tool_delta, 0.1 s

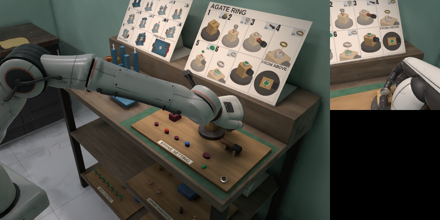R 169 564 802, -16 78 60, 95 -4 30, 6, tips 25 47 154, 26 85 156, 9 64 89, -14 60 80, -31 59 72. Camera 641, 0 55 83, 100 0 0

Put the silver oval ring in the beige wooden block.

R500500500500500500494t500504499i501496498m500499500r500500500l501500500
